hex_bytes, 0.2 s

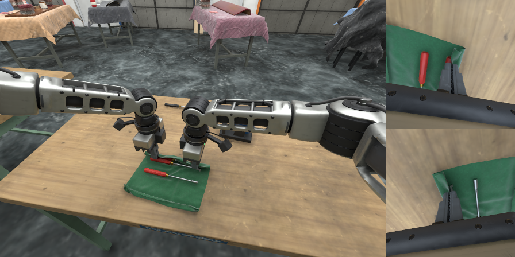R 8 447 313, -1 100 -2, -25 -2 -97, 2. L -131 446 352, 0 100 -2, 24 2 97, 2. Base. Camera 1324, 0 68 73, 100 0 0

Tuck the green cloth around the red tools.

8017FA80577980F802D938057F88028867F5803EFF800800800
